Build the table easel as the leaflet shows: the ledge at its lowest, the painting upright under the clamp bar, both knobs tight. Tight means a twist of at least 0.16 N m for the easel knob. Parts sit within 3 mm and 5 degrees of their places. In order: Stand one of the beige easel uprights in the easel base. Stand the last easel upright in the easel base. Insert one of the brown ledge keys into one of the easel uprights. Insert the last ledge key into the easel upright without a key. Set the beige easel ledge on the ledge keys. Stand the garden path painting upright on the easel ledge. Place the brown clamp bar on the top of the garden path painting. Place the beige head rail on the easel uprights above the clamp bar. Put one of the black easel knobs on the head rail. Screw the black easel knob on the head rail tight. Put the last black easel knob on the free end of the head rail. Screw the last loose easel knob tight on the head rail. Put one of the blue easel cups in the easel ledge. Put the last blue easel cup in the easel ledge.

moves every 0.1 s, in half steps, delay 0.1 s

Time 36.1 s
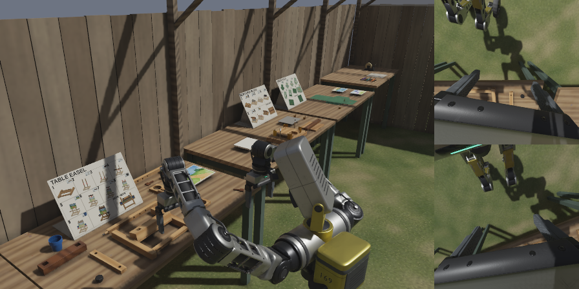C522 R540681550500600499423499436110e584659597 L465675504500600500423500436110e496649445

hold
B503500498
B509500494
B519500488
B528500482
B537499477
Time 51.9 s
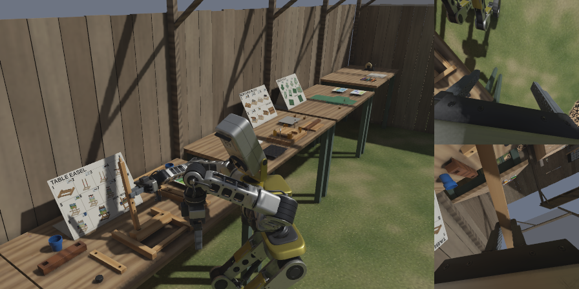C522 R400700595441500419579480442020e470715699 L482675489500600500515500401110e548649485

R500506500
R501510499
R501514499
R503520497
R501524496
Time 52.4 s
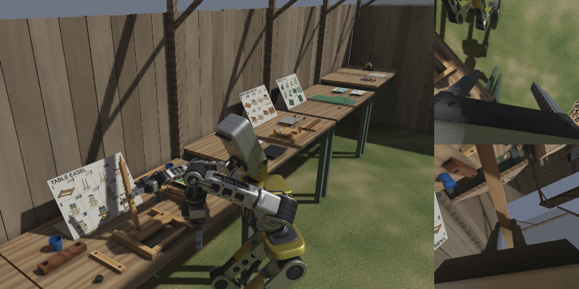C522 R400700595441499419579480442020e471716699 L482675489500600500515500401110e548649485

R497502500500500500500
R497502500501500496500
R497502500
hold
hold
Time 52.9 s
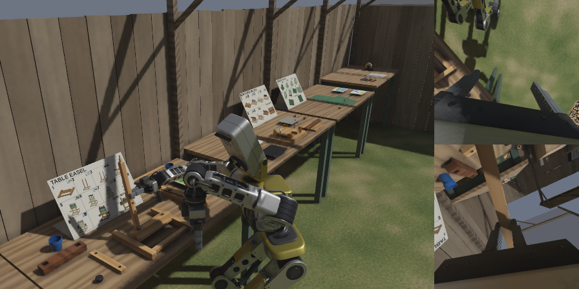C522 R400700595441499419579480442020e471716699 L482675489500600500516500401110e548649485

hold
hold
R500502500501498499500
R500504500500496500500
R500502500500496503500
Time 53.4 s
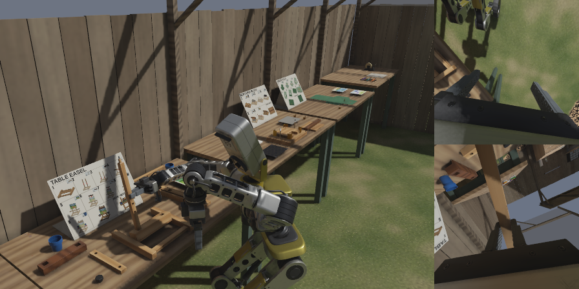C522 R400701595442500419579478443020e471716699 L482675489500600500516500401110e548649485

R499500501501496501500
R499500501501500501500
R500500500501504501500
R500500500501508501500
R499500501503508500500
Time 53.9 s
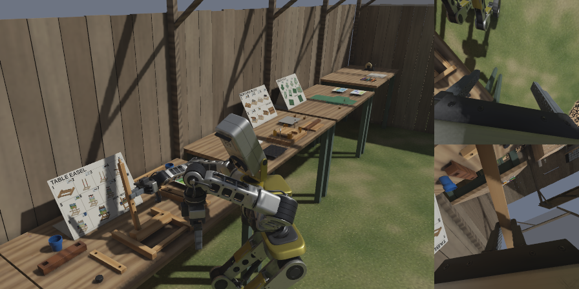C522 R400701595442500419579479443020e471715699 L482675489500600500515500401110e548649485

hold
R500500500500496503500
hold
R499500501
hold
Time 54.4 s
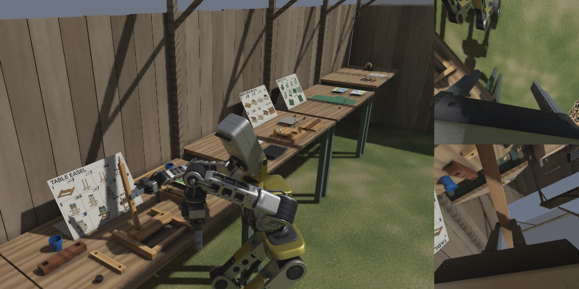C522 R400701595441500419579479443020e471716699 L482675489500600500515500401110e548649485

hold
R500502500
R500506500
R501510499
R501510499
R501510499
R500510500
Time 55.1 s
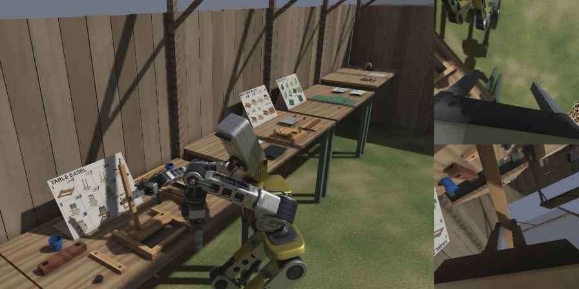C522 R401703595441500419579479442020e471718699 L482675489500600500515500401110e548649485

R500510500
R500510500
R501510499
R501510499
R501512499
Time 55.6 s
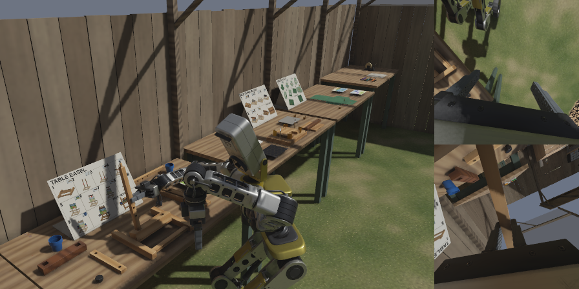C522 R401706594441500419579479443020e472720698 L482675489500600500515500401110e548649485

R501512499
R500510500
R500510500
R500512500
R501512501
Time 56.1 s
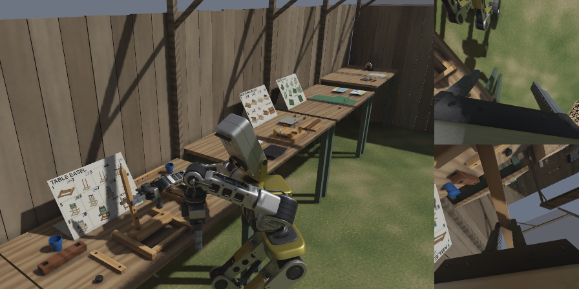C522 R402709594441500419579479443020e472722698 L482675489500600500516500401110e548649485

R501510501
hold
hold
R500500500500500500500
hold
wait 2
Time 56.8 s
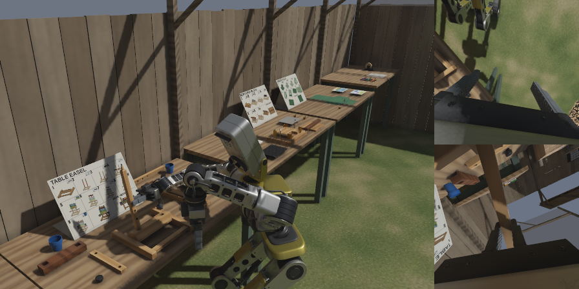C522 R402709594441499419579479443020e473724698 L482676489500600500515500401110e548649485

R500500500500500500520
hold
hold
hold
R507504507503500500500
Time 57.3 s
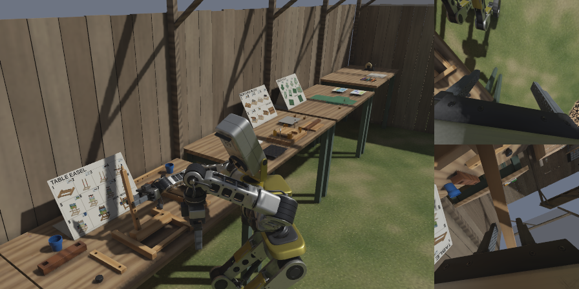C522 R402709594441499419579479443040e473724698 L482675489500600500516500401110e548649485

R516506518
R529502536
R540494551
R551476553
R557458548
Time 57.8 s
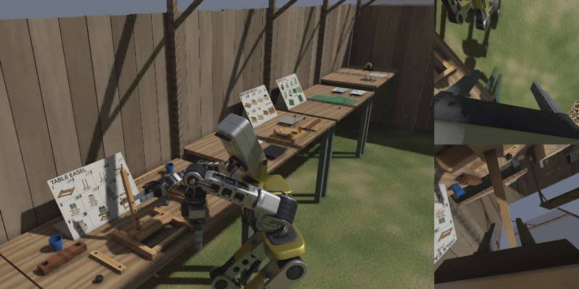C522 R409709603441500419579479442040e480722706 L482675489500600500515500401110e548649485

R558448543
R554446539
R543456528
R528472517
R513488507
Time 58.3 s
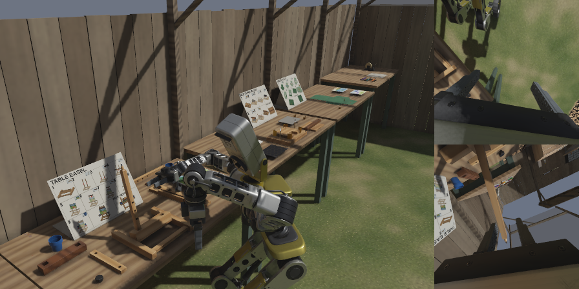C522 R423696614441500419579480442040e493710718 L482675489500600500516500401110e548649485

hold
hold
hold
R500496500 L500496500
R500482500e501478501 L500482500e500482500
R499466501e501460501 L500466500e500464500
